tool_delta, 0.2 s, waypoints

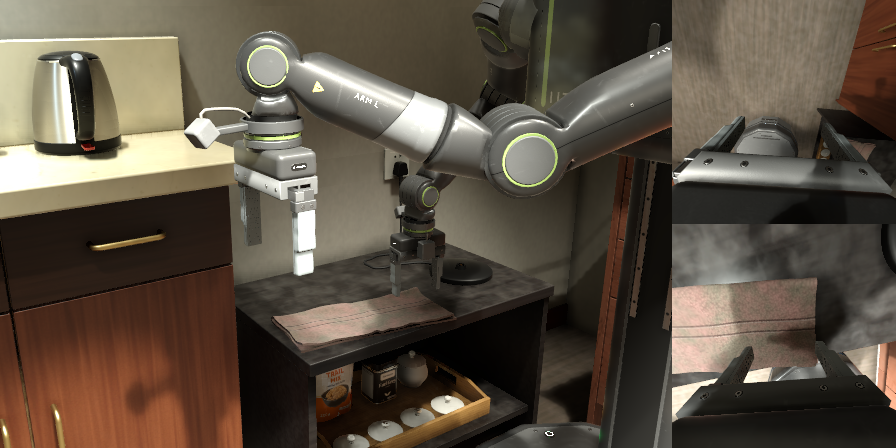R 171 557 1337, 0 100 0, 91 0 42, 88. L -70 256 730, 0 100 0, -56 0 83, 110. Camera 1083, 0 30 95, 100 0 0

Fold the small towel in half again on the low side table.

R508539504500500498494 L500500500500500500500
